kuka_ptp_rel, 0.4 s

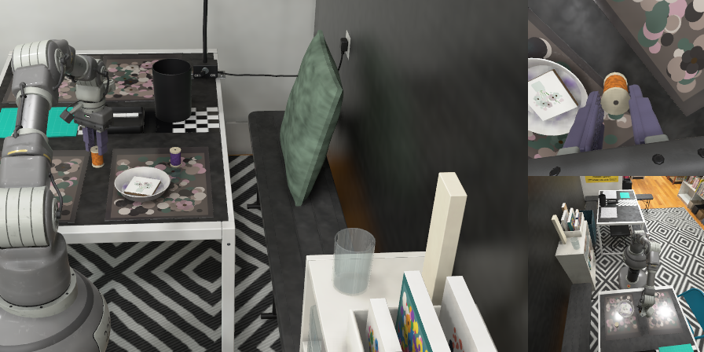R joints -91 58 -14 68 15 56 17, 99 622 110, 0 1 -100, -85 53 1, 31. Torso joints 90. Camera 347 -1318 1257, 9 84 -54, 100 -9 3

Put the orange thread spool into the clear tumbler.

PTP_REL {A1 0.22, A2 -2.17, A3 -0.23, A4 2.37, A5 -0.09, A6 -0.12, A7 -0.29}
GRIP(25.7)
